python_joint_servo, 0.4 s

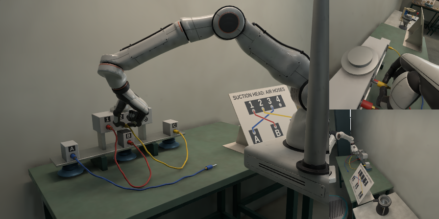R joints -53 43 70 -58 95 128, 567 460 170, 31 21 -93, 7 -98 -20, 1, tips 25 50 154, 26 79 157, 9 65 89, -14 61 79, -32 59 72. Torso joints 538. Base. Camera -518 862 490, 86 -46 -21, -48 -87 -4
arm.servo_j([-0.933, 0.759, 1.214, -1.015, 1.652, 2.227])
arm.gripper.move(0.001)
arm.move_thumb(0.025, 0.050, 0.154)
arm.move_index(0.026, 0.079, 0.157)
arm.move_middle(0.009, 0.065, 0.089)
arm.move_ring(-0.014, 0.061, 0.079)
arm.move_little(-0.032, 0.059, 0.072)
torso.move(0.538)
base.move(0.000, 0.000, 0.000)

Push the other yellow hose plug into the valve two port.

arm.servo_j([-0.922, 0.778, 1.180, -1.019, 1.660, 2.209])
arm.gripper.move(0.000)
arm.move_thumb(0.027, 0.066, 0.147)
arm.move_index(0.029, 0.065, 0.148)
arm.move_middle(0.009, 0.064, 0.089)
arm.move_ring(-0.015, 0.061, 0.079)
arm.move_little(-0.031, 0.060, 0.071)
